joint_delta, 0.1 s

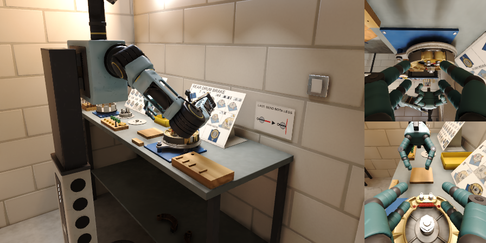R joints 27 45 -46 106 107 -54 22, 416 -22 175, -3 91 -42, 100 3 0, 54, tips 19 -35 131, 19 35 131, -19 35 132, -19 -35 131. L joints 45 71 -72 116 -67 43 23, 387 126 141, 4 -77 -64, 100 5 0, 46, tips 19 31 132, 19 -31 132, -19 -32 132, -19 31 132. Torso joints 814. Base. Camera -308 -1103 527, 54 79 -29, 82 -57 0

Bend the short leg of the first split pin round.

R466582559545569472474499t500501500i500500500m500499500r500500500 L500588530551568527463514t500507499i500494499m500494499r500507499 B500500500
